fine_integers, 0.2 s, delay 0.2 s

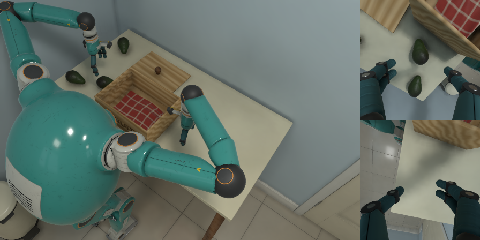R 312 -295 193, 1 0 -100, 94 33 1, 65, tips 0 -42 145, 12 41 146, -12 41 146. L 385 263 161, 4 -4 -100, -85 -53 -1, 99, tips 0 59 146, 12 -57 147, -12 -57 147. Base. Camera -207 -582 1135, 48 30 -82, 60 -80 6
31235,-29524,19273,18179,25558,61,6541,0,-4187,14542,1152,4070,14640,-1152,4057,14636,38524,26295,16082,27312,-15108,806,9885,0,5882,14568,1152,-5709,14681,-1151,-5718,14676,0,0,0

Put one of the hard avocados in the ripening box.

31234,-29521,19268,18182,25556,56,6568,0,-4212,14542,1151,4107,14642,-1152,4094,14638,37870,26559,10940,27937,-12785,2217,9914,0,5906,14555,1151,-5746,14676,-1151,-5756,14670,1,-2,0
